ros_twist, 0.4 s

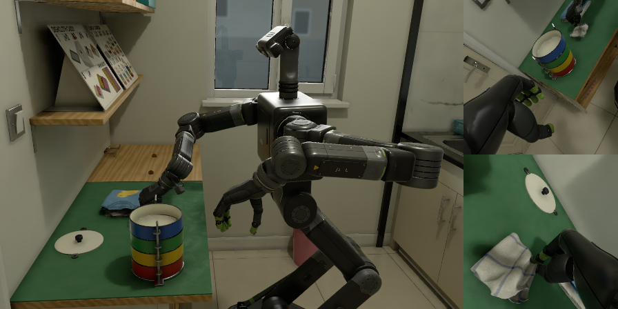R 474 -50 31, 4 -21 -98, 98 18 0, 0, tips 14 42 124, 21 50 126, 6 44 63, -10 41 57, -21 41 52. L 226 435 245, 1 -1 -100, -87 50 -1, 50, tips 15 -15 125, 21 -79 126, 4 -80 125, -13 -79 122, -27 -82 109. Base. Camera 371 1274 700, -13 -94 -31, -99 13 3

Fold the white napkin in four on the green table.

right_twist: {linear: {x: 0.016, y: -0.013, z: -0.002}, angular: {x: -0.02, y: 0.00, z: 0.21}}
right_gripper: {position: 0.000}
right_thumb: {thumb_x: 0.000, thumb_y: 0.000, thumb_z: 0.000}
right_index: {index_x: 0.000, index_y: 0.000, index_z: 0.000}
right_middle: {middle_x: 0.000, middle_y: 0.000, middle_z: 0.000}
right_ring: {ring_x: -0.001, ring_y: 0.003, ring_z: -0.002}
right_little: {little_x: 0.000, little_y: 0.000, little_z: 0.000}
left_twist: {linear: {x: 0.000, y: 0.000, z: 0.000}, angular: {x: 0.00, y: 0.00, z: 0.00}}
left_gripper: {position: 0.050}
left_thumb: {thumb_x: 0.000, thumb_y: 0.000, thumb_z: 0.000}
left_index: {index_x: 0.000, index_y: 0.000, index_z: 0.000}
left_middle: {middle_x: 0.000, middle_y: 0.000, middle_z: 0.000}
left_ring: {ring_x: 0.000, ring_y: 0.000, ring_z: 0.000}
left_little: {little_x: 0.000, little_y: 0.000, little_z: 0.000}
cmd_vel: {linear: {x: 0.000, y: 0.000}, angular: {z: 0.000}}
